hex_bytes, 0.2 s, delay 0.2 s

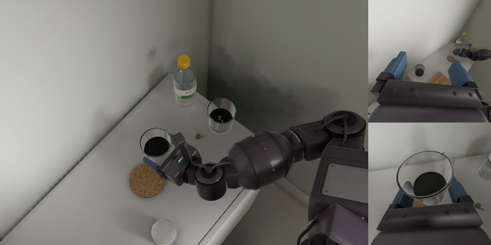R -91 967 357, -73 36 58, 62 -1 78, 75. L -453 602 -95, -2 28 96, 100 0 2, 94. Camera 1067, -3 91 41, 100 3 0

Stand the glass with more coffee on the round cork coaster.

7B16E18289828037634D5800800800800800800000
